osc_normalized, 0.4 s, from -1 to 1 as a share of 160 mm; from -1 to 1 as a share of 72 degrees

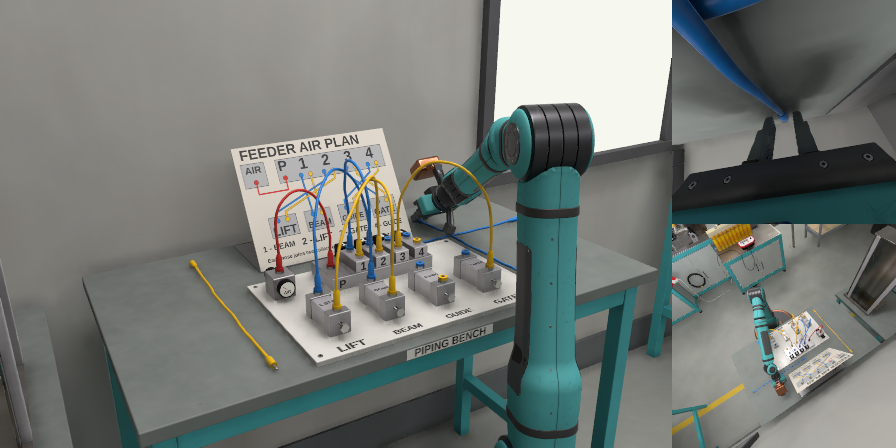R 804 -100 20, 77 15 -61, -19 98 0, 26. Camera -724 596 623, 90 -27 -35, -29 -96 -3

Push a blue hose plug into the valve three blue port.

[0.000, 0.000, 0.000, 0.000, 0.000, 0.000, 0.53]
